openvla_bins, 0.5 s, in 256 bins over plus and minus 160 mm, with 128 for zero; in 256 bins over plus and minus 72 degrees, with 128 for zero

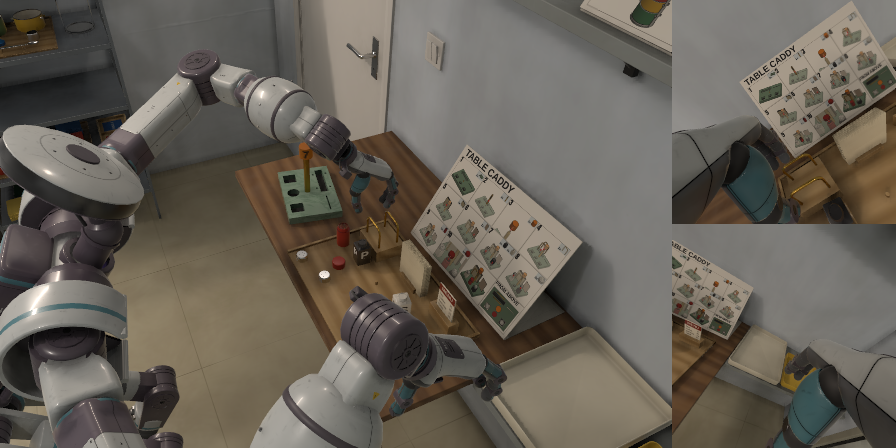R 163 265 879, 0 74 67, 96 -19 21, 119, tips 21 -13 152, 30 130 154, 6 130 155. L 95 -54 1486, -1 74 67, -92 26 -30, 55, tips 22 -20 153, 33 -96 155, 9 -96 154. Camera 1122, 0 -74 -67

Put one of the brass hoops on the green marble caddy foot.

128 128 128 128 128 128 255 128 128 128 128 128 128 128 128 128 129 137 133 128 127 127 119 128 128 128 128 128 128 128 128 128
